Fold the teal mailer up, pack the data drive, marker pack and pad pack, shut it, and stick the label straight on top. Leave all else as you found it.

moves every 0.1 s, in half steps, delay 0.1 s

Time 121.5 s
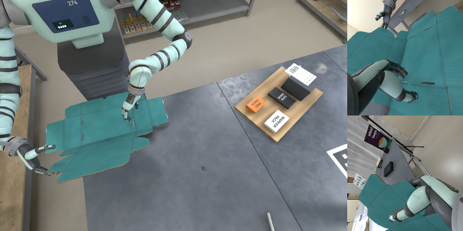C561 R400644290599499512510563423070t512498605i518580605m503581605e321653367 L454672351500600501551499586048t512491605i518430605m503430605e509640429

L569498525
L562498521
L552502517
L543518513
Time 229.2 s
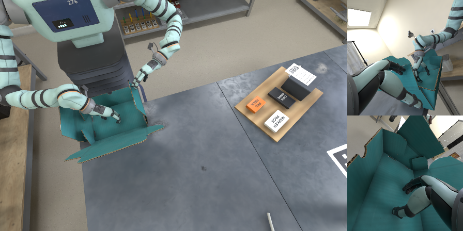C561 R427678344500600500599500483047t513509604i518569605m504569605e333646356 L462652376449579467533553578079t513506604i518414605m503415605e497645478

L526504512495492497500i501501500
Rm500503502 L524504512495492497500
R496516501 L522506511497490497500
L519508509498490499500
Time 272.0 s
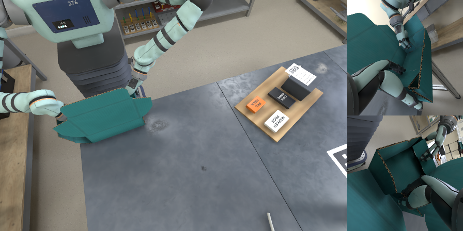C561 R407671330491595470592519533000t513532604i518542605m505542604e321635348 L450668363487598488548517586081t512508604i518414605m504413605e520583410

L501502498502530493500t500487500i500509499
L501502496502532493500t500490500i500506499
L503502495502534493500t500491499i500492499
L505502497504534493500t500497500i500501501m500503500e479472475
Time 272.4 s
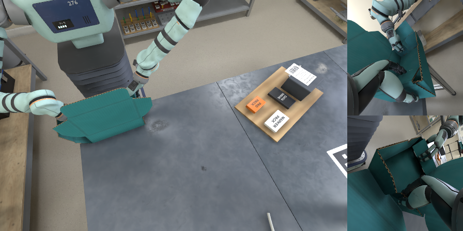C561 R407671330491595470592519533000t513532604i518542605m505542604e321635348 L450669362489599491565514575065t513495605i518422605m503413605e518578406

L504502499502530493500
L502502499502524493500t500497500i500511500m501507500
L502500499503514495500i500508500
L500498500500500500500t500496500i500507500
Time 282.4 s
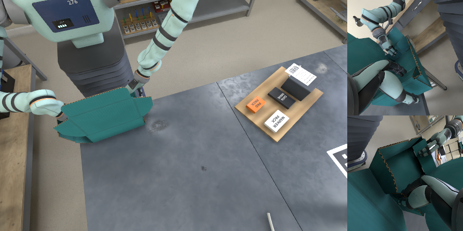C561 R407671330491595470592519534000t513532604i518542605m505542604e321635349 L452667365495600496577506563065t512498604i518421606m503421605e513568402

L497498505500478500500e485490483
L499500502500486500500
hold
hold
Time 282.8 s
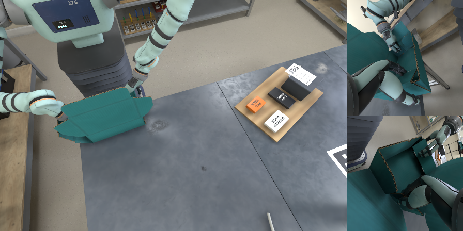C561 R407671330491595470592519534000t513533604i518542605m505543604e321635348 L451667366495600495568507573066t512500604i518421606m504420605e510566399

hold
L495496505500496500500m500502500
L491496513500490500500
L489496513498488501500
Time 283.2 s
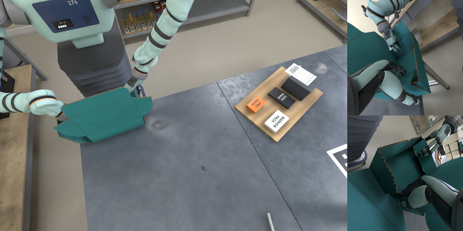C561 R407671330491595470592519534000t513533604i518542605m505543604e321635348 L451667367495600495566507575066t512500604i518421606m504420605e510566399

L489496513498490501500
L490496511500488500500m499502500
L490496509501488502500
L492498508501486502500
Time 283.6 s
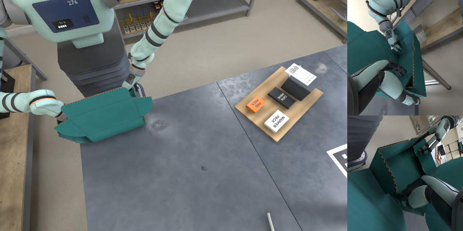C561 R407671330491595470592519534000t513533604i518542605m505543604e321635348 L449666369495600494559508581066t512500604i518421606m503422605e508566397

L493498506500484500500
L493498506500484500500m501500500
L493498504500484500500
L492498502501482498500
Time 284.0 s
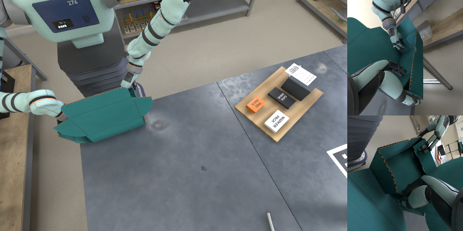C561 R407671330491595470592519534000t513533604i518542605m505543604e321635348 L447666371495600493548508587066t512500604i518421606m503422605e507567395

L492498502501480498500
L494498502500482500500e493512489
L496498499500482500500
L497498497501482498500m499500500
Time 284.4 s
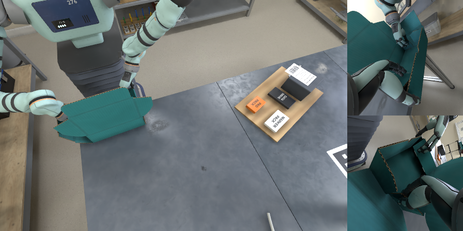C561 R407671330491595470592519534000t513533604i518542605m505543604e321635349 L446666371497600493535507593066t512500604i518421606m504422605e504569392

L495500495501482498500
R498512499 L496498493499482498500
L497498495501484498500m500499500
L497500495501486498500e454484469
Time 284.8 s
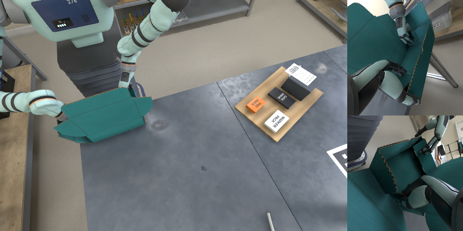C561 R407671330491595470592519534000t513532604i518542605m505543604e321634349 L445666370500600494522506597066t512500604i518421606m503422605e501570388

L498500492499488498500e426464458
R496512499 L499498490499492496500e424460463
L503498489501496496500e429466474
L505498486501498496500e441470483
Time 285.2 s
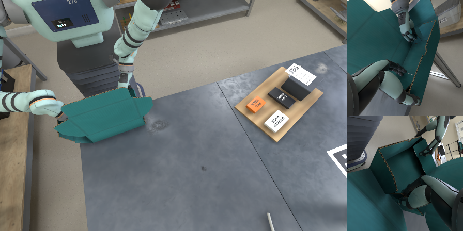C561 R407671330492595470592519534000t513533604i518542605m505543604e321635349 L445666368502600494515506599066t512500604i518421606m504421605e488564380

L507498486499498496500m499501501e455476487
L504498493
R498510499 Lt500499501
L502500499m499501500
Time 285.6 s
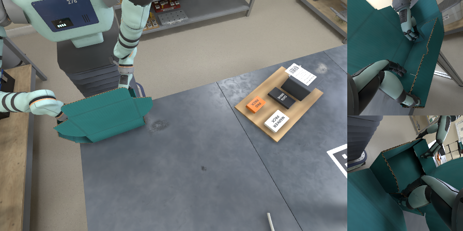C561 R407671330492595470592519534000t513533604i518542605m505543604e321635349 L446666366504600493514506599068t513501604i518421606m503421606e478559378

R498512499 Lt500498501
Lm499500500
Lt500492501i500503501m500502500
Lt500486501i500508501m500504500
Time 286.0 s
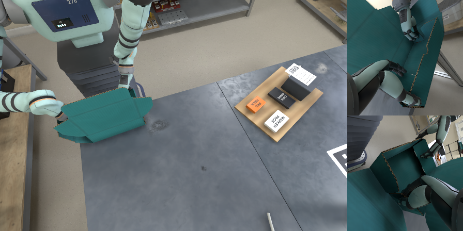C561 R407671330491595470592519534000t513533604i518542605m505543604e321635349 L446666366504600493514506599068t513501605i518421606m503421606e478559378

Lt500480500i500512501m500506500
hold
Li500505499m500506499
Lt500493499m500505499
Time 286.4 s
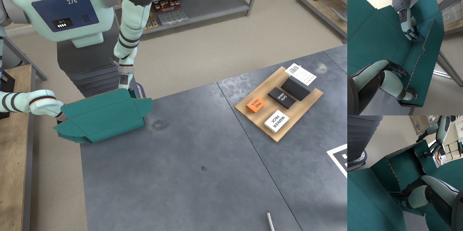C561 R407671330491595470592519534000t513533604i518542605m505543604e321635349 L446666366504600493514506599048t513489605i518433607m503424606e478559378

Lt500492498i500503498m500509499
Lt500496499i500501499m500507500
L500500500500498500500t500498499i500499500m500505500
L502502499t499499499
L502502501500498500500t499500500i500497500m500502500
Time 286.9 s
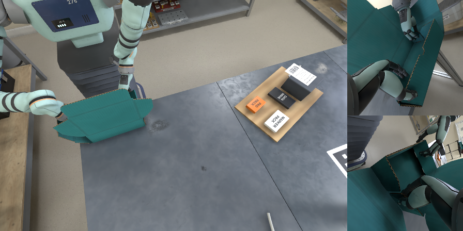C561 R407671330491595470592519533000t513533604i518542605m505542604e321635349 L446666366504600493514506599043t513488605i518435605m504430605e478559377

L502502501500496500500t499500500m500501500
L502502501t499501500
L503502503500498500500t500499500i500501500m499503500
L503502503500498500500i500501500
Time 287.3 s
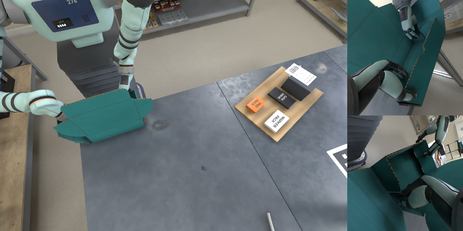C561 R407671330491595470592519533000t513533604i518542605m505543604e321635349 L446666366504600493512506599045t513489604i518432605m504430605e478560377

L502502501500496500500
L504502501
L505502503t499500500
L503500503500498500500
